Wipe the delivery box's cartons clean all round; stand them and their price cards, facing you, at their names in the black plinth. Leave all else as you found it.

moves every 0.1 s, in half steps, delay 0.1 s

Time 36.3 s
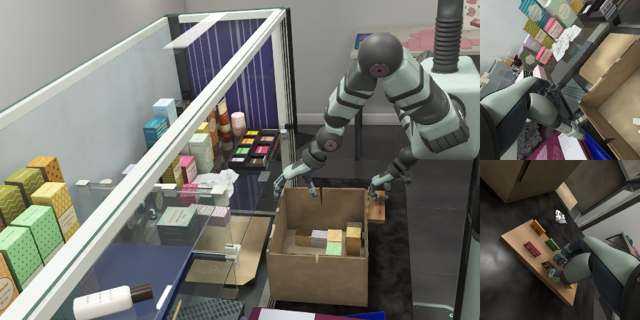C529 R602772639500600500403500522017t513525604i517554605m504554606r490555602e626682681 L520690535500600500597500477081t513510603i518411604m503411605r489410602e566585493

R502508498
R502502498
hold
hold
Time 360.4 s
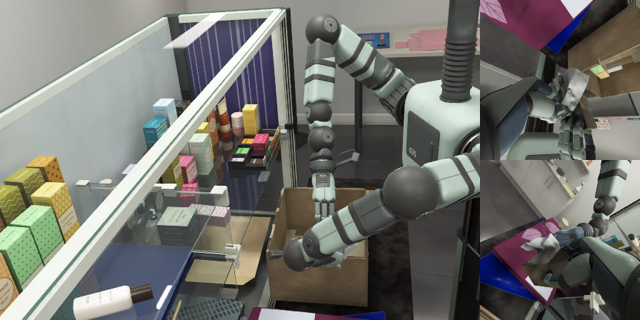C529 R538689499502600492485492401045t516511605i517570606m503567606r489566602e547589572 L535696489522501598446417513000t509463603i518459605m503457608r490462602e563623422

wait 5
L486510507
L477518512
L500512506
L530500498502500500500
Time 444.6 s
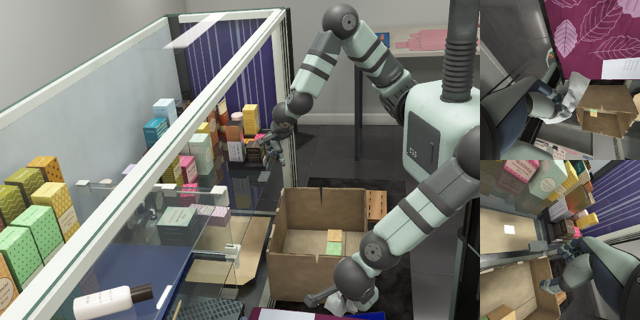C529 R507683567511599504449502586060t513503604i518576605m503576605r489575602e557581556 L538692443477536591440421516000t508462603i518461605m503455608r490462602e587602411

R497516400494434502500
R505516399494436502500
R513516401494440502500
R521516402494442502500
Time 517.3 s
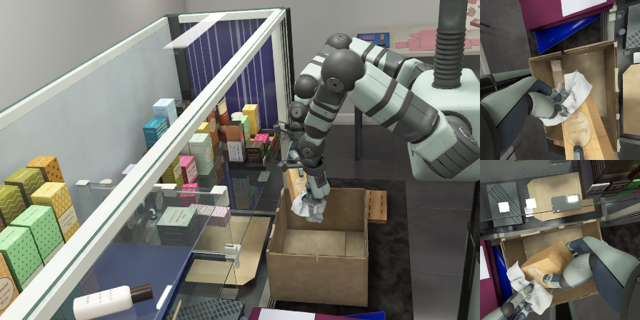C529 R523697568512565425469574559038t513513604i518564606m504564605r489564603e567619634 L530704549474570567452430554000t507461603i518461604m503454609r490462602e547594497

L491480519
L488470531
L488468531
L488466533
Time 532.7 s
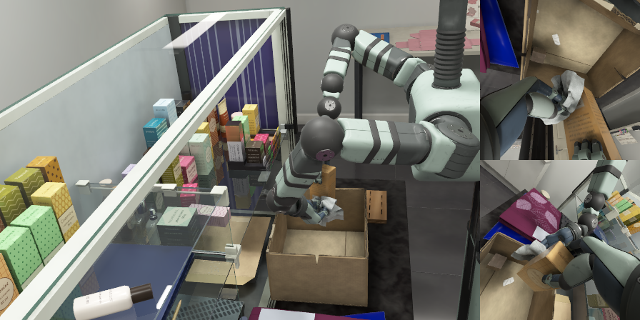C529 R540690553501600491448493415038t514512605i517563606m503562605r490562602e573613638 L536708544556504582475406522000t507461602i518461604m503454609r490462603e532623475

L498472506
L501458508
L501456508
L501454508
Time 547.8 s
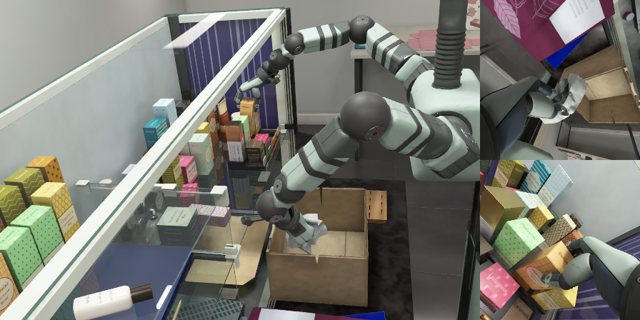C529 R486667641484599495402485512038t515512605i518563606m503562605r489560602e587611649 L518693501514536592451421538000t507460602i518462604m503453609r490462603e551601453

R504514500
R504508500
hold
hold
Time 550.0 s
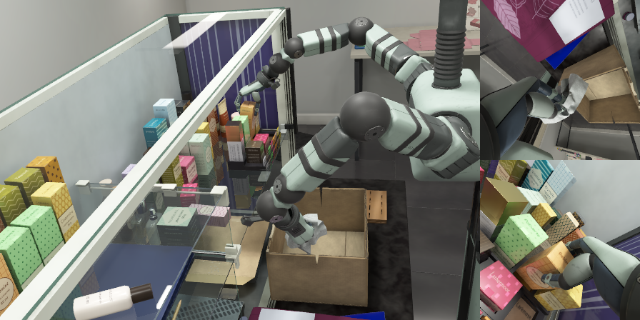C529 R486670641484599495402485512038t515512605i518563606m503562605r489560602e587612649 L518693501514536592451421538000t507460602i518462604m503453609r490462603e550601453

R504506500
R506508500
R506506500
R508502501
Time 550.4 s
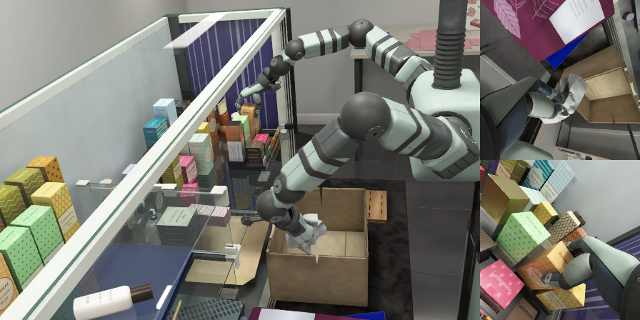C529 R487672641484598494402484512038t515512605i518563606m503562605r489560602e588614651 L518693501514536592451421538000t507460602i518462604m503453609r490462603e551601453

R508500501
R506498502500500498500
R502498502500500496500
R498498500501500492500
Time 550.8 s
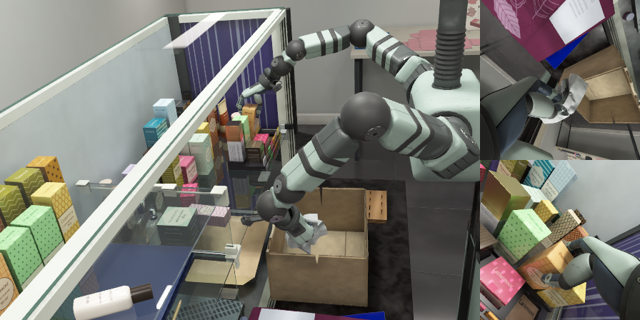C529 R487672642485599494402486512038t515512605i518563606m503562605r489560602e588614651 L518693501514536592451421538000t507460602i518462604m503453609r490462603e551601453

R494500496503500490500
R494502496503500488500
R494506498503502488500
R492506499503502488500
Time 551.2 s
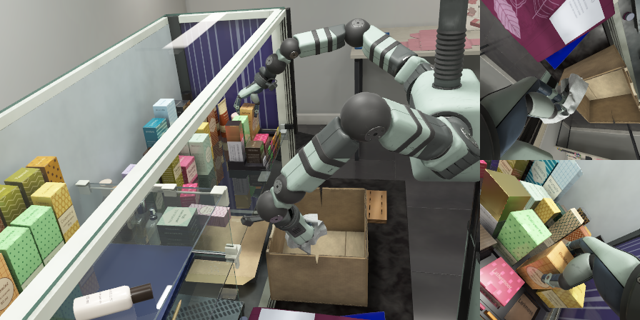C529 R485672641493600496401493512038t515512605i518563606m503562605r489560602e582612646 L518693501514535592451421538000t507460602i518462604m503453609r490462603e551601453

R494508498503500488500
R496508498501500490500
R498510500502500494500
R500514498
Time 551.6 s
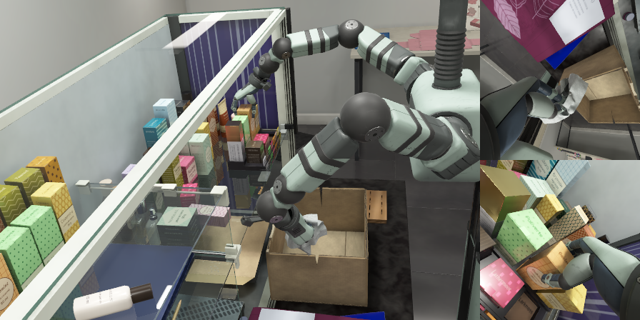C529 R483673641500600498401500512038t515512605i518563606m503562605r489560602e577611641 L518693501514535592451421538000t507460602i518462604m503453609r490462603e551601453

R504498500500500500500
R506498502
hold
hold
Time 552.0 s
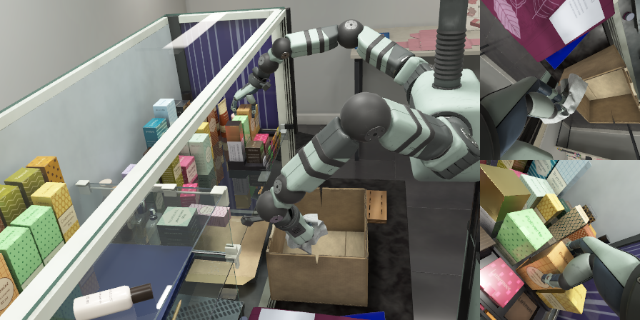C529 R484673641500600498401500512038t515512605i518563606m503562605r489560602e577611641 L518693501514535592451421538000t507460602i518462604m503453609r490462603e551601453

hold
hold
hold
hold
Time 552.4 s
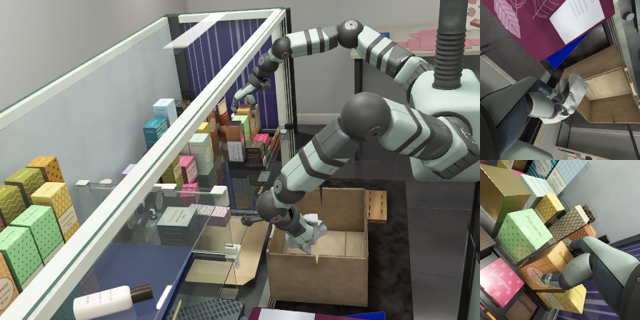C529 R484673641500600498401500512038t515512605i518563606m503562605r489560602e577611641 L518693501514535592451421538000t507460602i518462604m503453609r490462603e551601453

hold
hold
R504496500500500498500
R504494500
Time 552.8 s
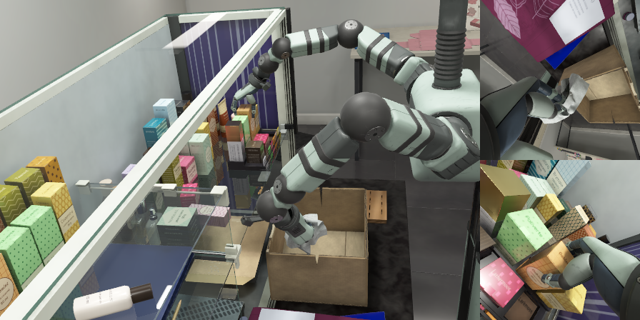C529 R484672641501600498401501512038t515512605i518563606m503562605r489560602e577611641 L518693501514535592451421538000t507460602i518462604m503453609r490462603e551601453

R500494500
R500494500
R500498498
R500500498502500500500
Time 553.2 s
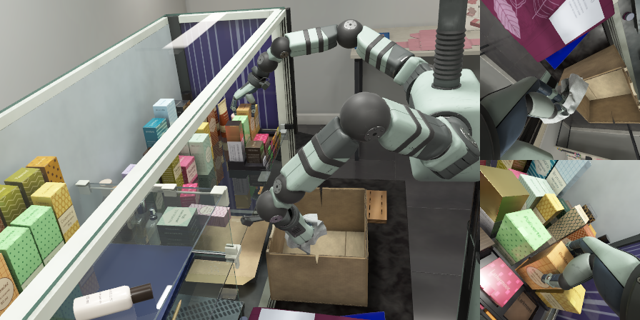C529 R483672641501600498401501512038t515512605i518563606m503562605r489560602e577611640 L518693501514536592451421538000t507460602i518462604m503453609r490462603e551601453

hold
R502498498
hold
hold
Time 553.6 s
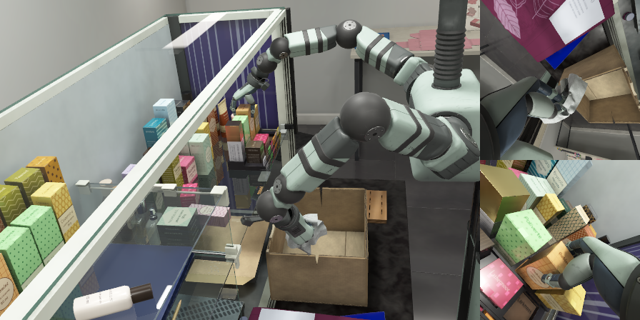C529 R483672641501600499401501512038t515512605i518563606m503562605r489560602e576611640 L518693501514535592451421538000t507460602i518462604m503453609r490462603e551601453

hold
hold
R504498500
R504498502
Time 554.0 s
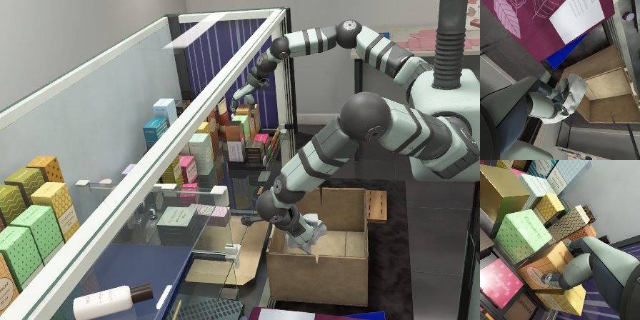C529 R483672641501600499401501512038t515512605i518563606m503562605r489560602e576611640 L518693501514535592451421538000t507460602i518462604m503453609r490462603e551601453

hold
R504498500
hold
hold
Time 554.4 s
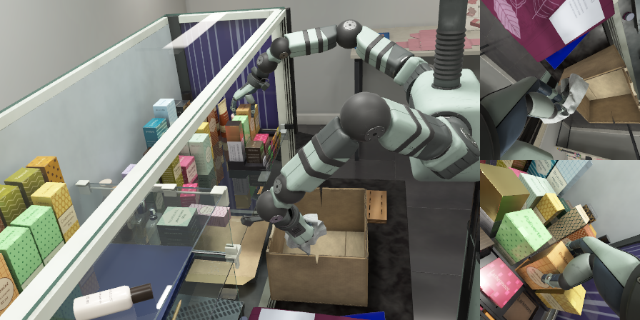C529 R483672641501600499401501512038t515512605i518563606m503562605r489560602e576611640 L518693501514536592451421538000t507460602i518462604m503453609r490462603e551601453

hold
hold
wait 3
R504500500
R504502500
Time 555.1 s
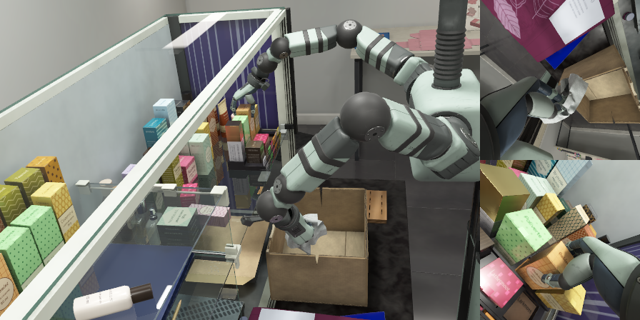C529 R483673641501600499401501512038t515512605i518563606m503562605r489560602e576611640 L518693501514535592451421538000t507460602i518462604m503453609r490462603e551601453

R502502500
R502502500
R504502498
R504502498
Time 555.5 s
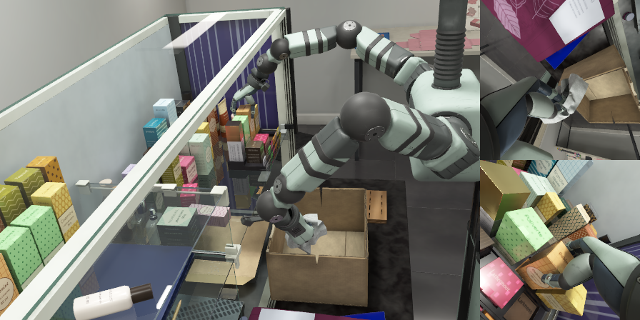C529 R483674641501600499401501512038t515512605i518563606m503562605r489560602e576611640 L518693501514535592451421538000t507460602i518462604m503453609r490462603e551601453

R504502500
hold
R504502500
R502502500
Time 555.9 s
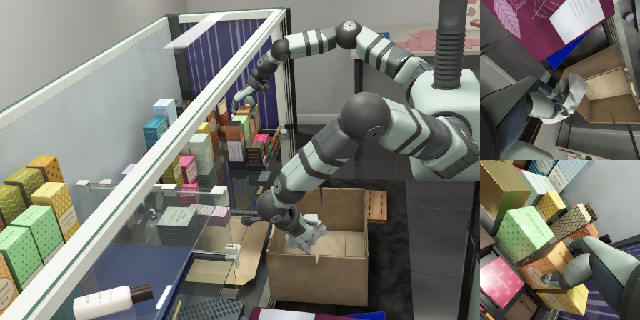C529 R483674641501600499401501512038t515512605i518563606m503562605r489560602e576612640 L518693501514535592451421538000t507460602i518462604m503453609r490462603e551601453

R502502500
R504502498
R504502498
R504500500
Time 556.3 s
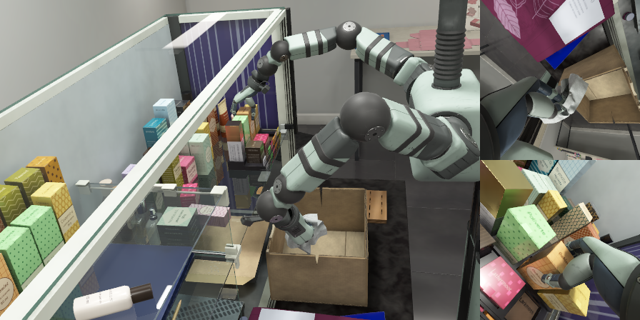C529 R483675641501600499401501512038t515512605i518563606m503562605r489560602e576612640 L518693501514535592451421538000t507460602i518462604m503453609r490462603e551601453

R504500500
R504502500
R502502500
R502502500
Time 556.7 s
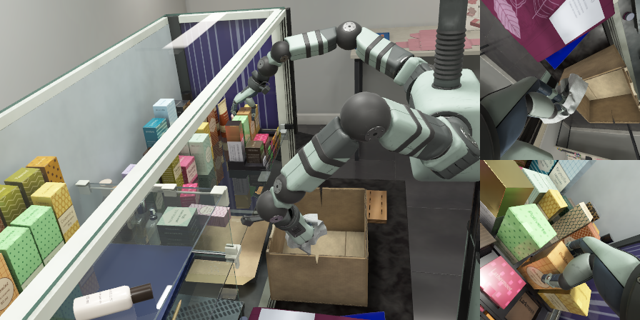C529 R483676641501600498401501512038t515512605i518563606m503562605r489560602e576612641 L518693501514535592451421538000t507460602i518462604m503453609r490462603e551601453

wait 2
R504500500
R504498498
R502498498
R500496500
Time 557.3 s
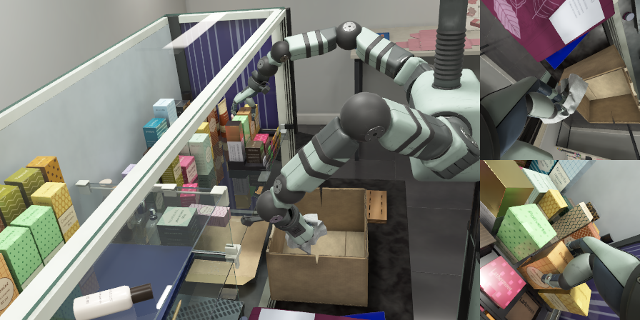C529 R483675641501600499401501512038t515512605i518563606m503562605r489560602e576612640 L518693501514536592451421538000t507460602i518462604m503453609r490462603e551601453

hold
R502496500
R506494502
hold
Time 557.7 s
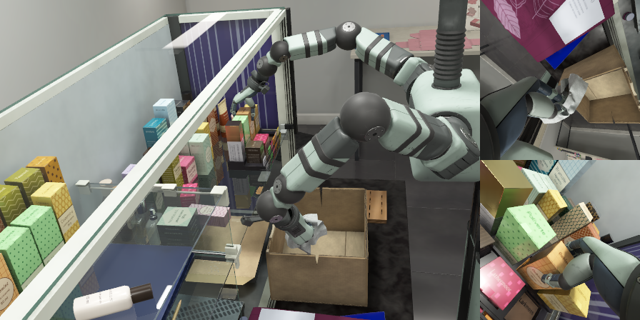C529 R483675641501600498401501512038t515512605i518563606m503562605r489560602e576612640 L518693501514535592451421538000t507460602i518462604m503453609r490462603e551601453

hold
R504500500
R502502500
R502502500
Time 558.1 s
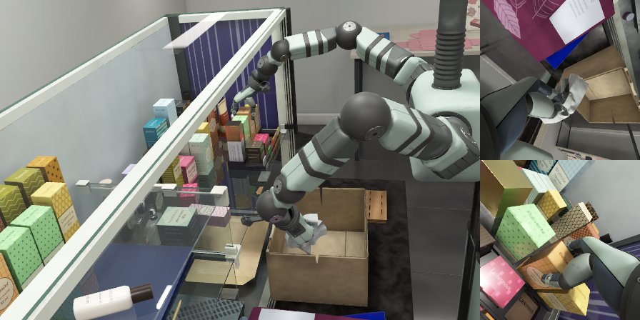C529 R483675641501600498401501512038t515512605i518563606m503562605r489560602e576612641 L518693501514535592451421538000t507460602i518462604m503453609r490462603e551601453

R504502500
R504502500
hold
hold
R504500502
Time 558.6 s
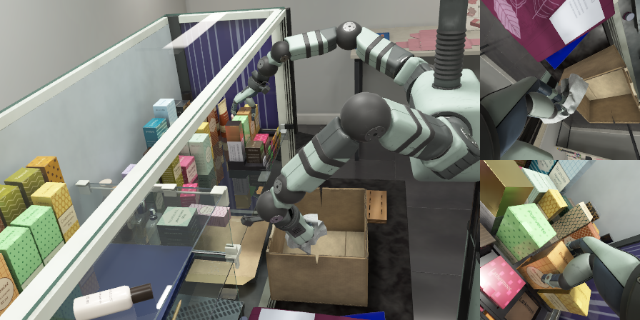C529 R483676641501600499401501512038t515512605i518563606m503562605r489560602e576612641 L518693501514535592451421538000t507460602i518462604m503453609r490462603e551601453

R506498502
hold
R506496498
hold
R504496498
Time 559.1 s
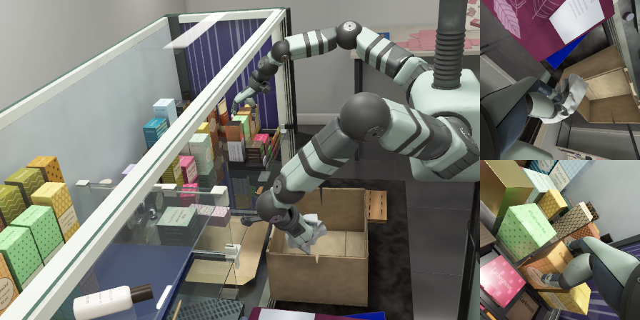C529 R484675641501600499401501512038t515512605i518563606m503562605r489560602e577612641 L518693501514535592451421538000t507460602i518462604m503453609r490462603e551601453

R502494496
hold
R502498496
R504500498
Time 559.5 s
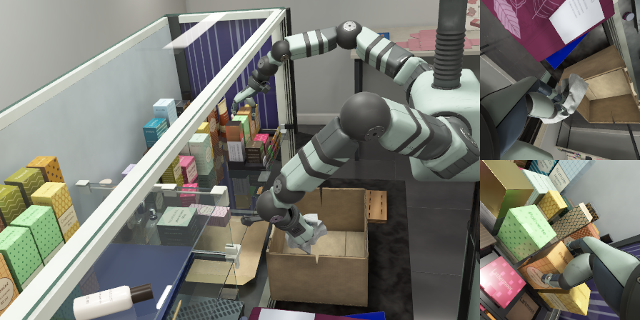C529 R483675641501600499401501512038t515512605i518563606m503562605r489560602e576612641 L518693501514536592451421538000t507460602i518462604m503453609r490462603e551601453

R504502500
R504502500
R504502500
hold
R504502498
hold
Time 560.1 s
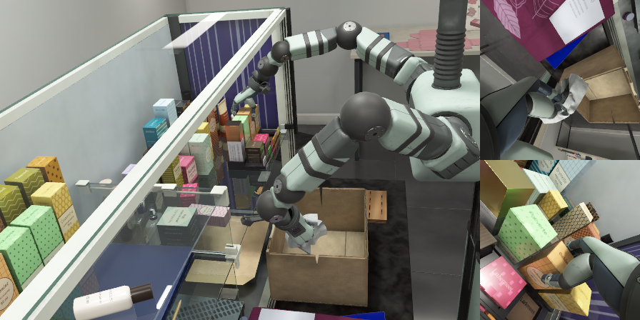C529 R483676641501600499401501512038t515512605i518563606m503562605r489561602e576612641 L518693501514535592451421538000t507460602i518462604m503453609r490462603e551601453

R500500500
R502498500
R504500498
hold
hold
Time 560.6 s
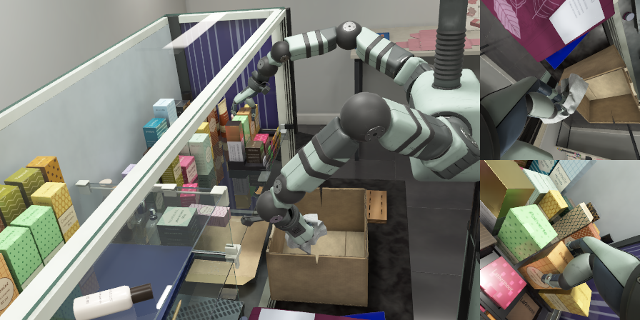C529 R483676641501600499401501512038t515512605i518563606m503562605r489560602e576612640 L518693501514536592451421538000t507460602i518462604m503453609r490462603e551601453

R502502500
R500500500
R500498500
R498498502
R498496502
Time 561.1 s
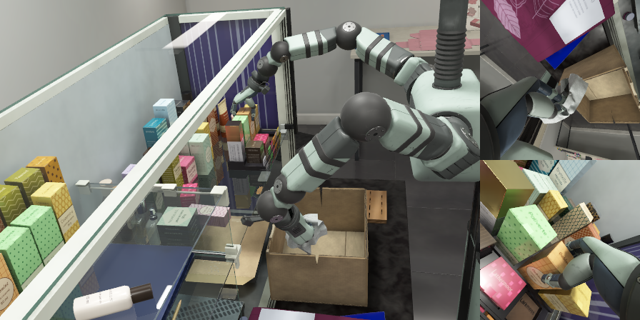C529 R483675641501600498401502512038t515512605i518563606m503562605r489560602e575612640 L518693501514535592451421538000t507460602i518462604m503453609r490462603e551601453

R500494504
R502496504
R504498502
R506500500
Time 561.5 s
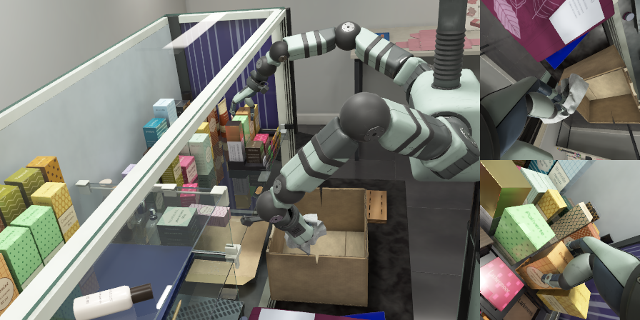C529 R482675641501600498401501512038t515512605i518563606m503562605r489560602e575612640 L518693501514536592451421538000t507460602i518462604m503453609r490462603e551601453

R504500500
R504502500
hold
R504502500
hold
R504500500
R506498502
hold
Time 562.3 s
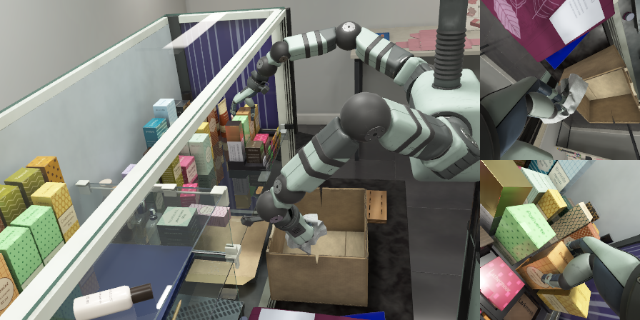C529 R483676641501600499401501512038t515512605i518563606m503562605r489561602e576612640 L518693501514535592451421538000t507460602i518462604m503453609r490462603e551601453

R508496503
R508496501
R506496500
R506494500
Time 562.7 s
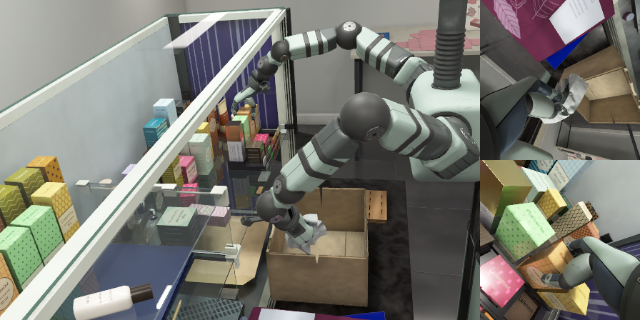C529 R484675642501600499401501512038t515512605i518563606m503562605r489561602e576612641 L518693501514535592451421538000t507460602i518462604m503453609r490462603e551601453

R504496500
hold
R504500500
R504502500
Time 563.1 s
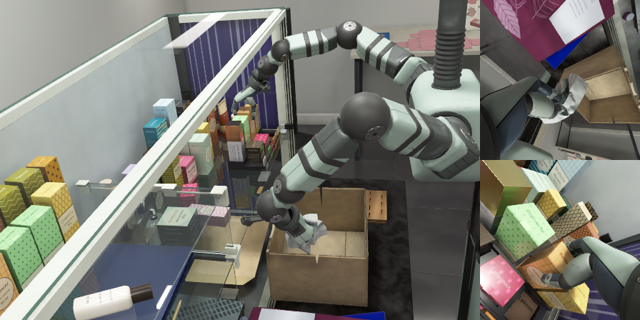C529 R484675642501600498401501512038t515512605i518563606m503562605r489561602e577612641 L518693501514535592451421538000t507460602i518462604m503453609r490462603e551601453

R504504500
hold
R504504500
R504502502
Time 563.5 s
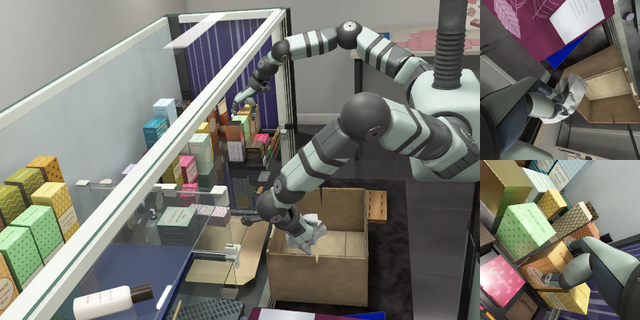C529 R484675641501600498401501512038t515512605i518563606m503562605r489561602e576612641 L518693501514535592451421538000t507460602i518462604m503453609r490462603e551601453

R506500502
R504498500
R504500500
hold
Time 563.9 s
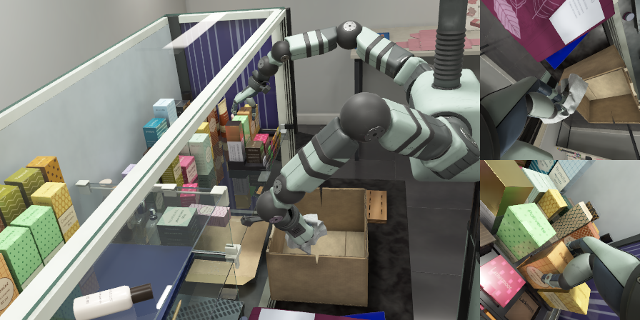C529 R484675641501600499401501512038t515512605i518563606m503562605r489561602e577612641 L518693501514535592451421538000t507460602i518462604m503453609r490462603e551601453

R504502500
hold
hold
R506500500
hold
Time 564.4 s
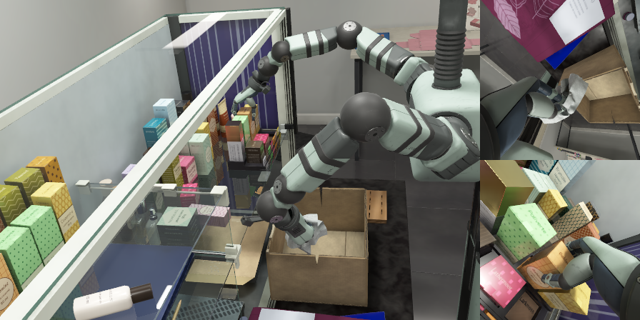C529 R484675641501600499401501512038t515512605i518563606m503562605r489561602e577612641 L518693501514535592451421538000t507460602i518462604m503453609r490462603e551601453

R504500500
hold
hold
R504502500
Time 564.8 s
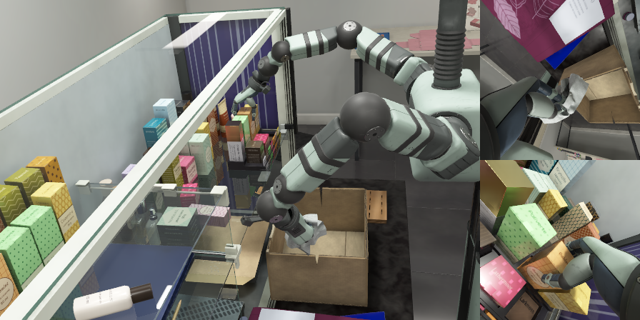C529 R484675641501600499401501512038t515512605i518563606m503562605r489561602e577612641 L518693501514535592451421538000t507460602i518462604m503453609r490462603e551601453

R504500498
R506498498
R504498498
hold
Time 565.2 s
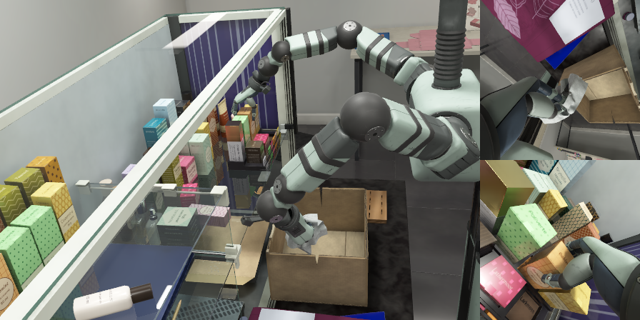C529 R484675641501600499401501512038t515512605i518563606m503562605r489561602e577612641 L518693501514535592451421538000t507460602i518462604m503453609r490462603e551601453

R504500498
R504502500t502535489
hold
R504500496
R502498496
hold
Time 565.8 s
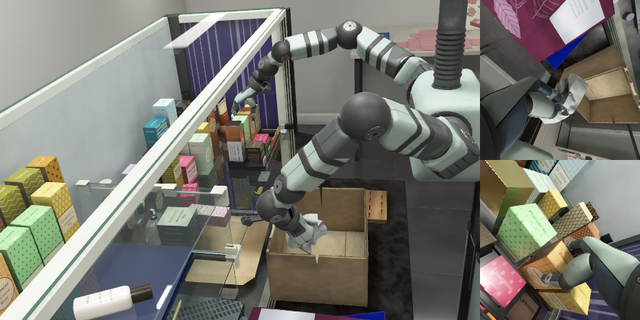C529 R484675641501600499401501512038t515512605i518563606m503562605r489561602e576612641 L518693501514535592451421538000t507460602i518462604m503453609r490462603e551601453

R504500500
R504500500
R504502498
hold
R502498496
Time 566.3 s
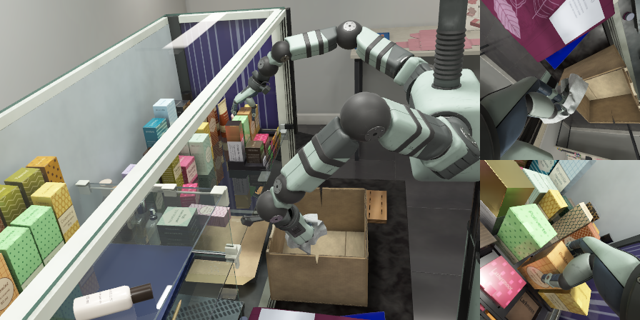C529 R483675641501600499401501512038t515512605i518563606m503562605r489561602e576612641 L518693501514535592451421538000t507460602i518462604m503453609r490462603e551601453

hold
R502500498
hold
R502502500
